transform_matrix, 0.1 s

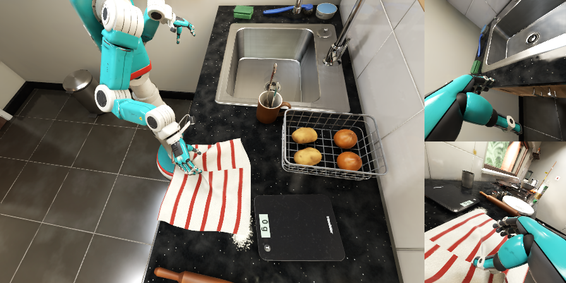R -5 -505 103, 42 -39 -82, -55 -83 12, 50, tips 10 1 82, 14 61 83, 3 60 83, -8 61 80, -18 62 71. L 253 -25 129, 0 0 -100, -100 0 0, 63, tips 10 8 81, 14 -69 82, 3 -70 83, -8 -70 80, -19 -69 68. Camera -58 -731 625, 21 43 -88, 81 -58 -9
right matrix: 0.725 -0.546 0.421 -0.005 -0.398 -0.830 -0.390 -0.505 0.562 0.115 -0.819 0.103; gripper: 0.050; thumb: 0.010 0.001 0.082; index: 0.014 0.061 0.083; middle: 0.003 0.060 0.083; ring: -0.008 0.061 0.080; little: -0.018 0.062 0.071
left matrix: 0.000 -1.000 -0.001 0.253 -1.000 0.000 0.002 -0.025 -0.002 0.001 -1.000 0.129; gripper: 0.063; thumb: 0.010 0.008 0.081; index: 0.014 -0.069 0.082; middle: 0.003 -0.070 0.083; ring: -0.008 -0.070 0.080; little: -0.019 -0.069 0.068

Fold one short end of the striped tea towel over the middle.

right matrix: 0.788 -0.532 0.309 0.026 -0.451 -0.841 -0.297 -0.514 0.418 0.095 -0.903 0.096; little: -0.019 0.062 0.071
left matrix: 0.000 -1.000 -0.001 0.253 -1.000 0.000 0.001 -0.025 -0.001 0.001 -1.000 0.129
